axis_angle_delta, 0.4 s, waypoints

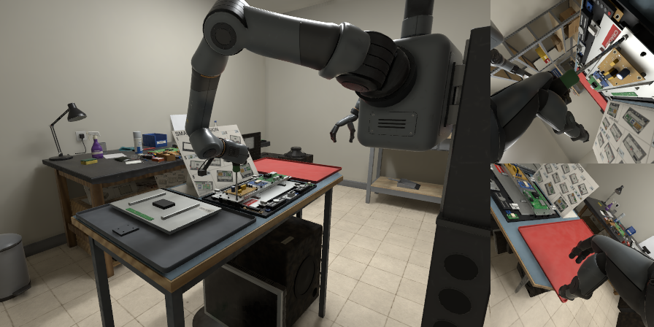R 447 -536 184, 0 1 -100, 86 51 0, 63, tips 16 7 123, 27 86 125, 6 86 125, -16 86 121. L 563 128 179, 72 -67 -19, 70 69 21, 30, tips 17 6 124, 24 -40 68, 6 -40 66, -13 -38 60. Base. Camera -131 809 370, 67 -71 -22, -73 -69 -1

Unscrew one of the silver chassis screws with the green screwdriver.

right position: 0.0 0.0 0.0; rotation: -0.45 0.88 -0.14 0.1; gripper: 6.2; thumb: 0.0 0.1 0.0; index: 0.0 -0.1 0.0; middle: 0.0 0.1 0.0; ring: 0.0 0.0 0.0
left position: 1.1 1.7 -0.3; rotation: -0.02 -0.02 1.00 17.7; gripper: 3.1; thumb: 0.0 0.0 0.0; index: 0.0 -0.1 -0.2; middle: 0.0 -0.1 -0.6; ring: 0.0 -0.1 -0.2
base: 0.0 0.0 0.0
